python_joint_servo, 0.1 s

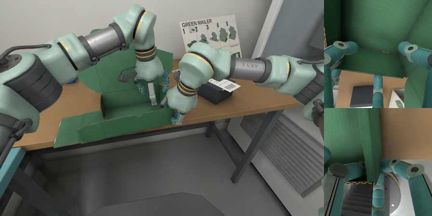R joints 99 38 -86 115 -126 99 -13, 506 -120 35, 30 16 -94, -45 -85 -29, 6, tips 0 -12 144, 10 6 144, -7 5 143. L joints 102 1 -82 62 -122 113 79, 579 -65 87, 11 -14 -98, 59 80 -5, 71, tips 0 44 147, 38 -22 147, -38 -22 146. Torso joints 174. Base. Camera 110 -15 401, 77 -13 -63, -17 -99 0
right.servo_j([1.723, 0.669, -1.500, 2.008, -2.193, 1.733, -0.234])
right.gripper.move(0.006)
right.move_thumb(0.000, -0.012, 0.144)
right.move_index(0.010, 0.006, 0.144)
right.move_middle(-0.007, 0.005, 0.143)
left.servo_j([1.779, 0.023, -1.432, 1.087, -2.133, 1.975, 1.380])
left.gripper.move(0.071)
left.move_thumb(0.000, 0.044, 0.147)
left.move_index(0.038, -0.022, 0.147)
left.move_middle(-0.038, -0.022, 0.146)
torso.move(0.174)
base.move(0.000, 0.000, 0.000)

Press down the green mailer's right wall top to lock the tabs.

right.servo_j([1.720, 0.669, -1.501, 2.006, -2.194, 1.731, -0.235])
right.gripper.move(0.000)
right.move_thumb(0.001, -0.004, 0.139)
right.move_index(0.000, 0.000, 0.137)
right.move_middle(-0.001, 0.001, 0.139)
left.servo_j([1.758, 0.027, -1.437, 1.097, -2.140, 1.961, 1.390])
left.gripper.move(0.072)
left.move_middle(-0.038, -0.022, 0.147)
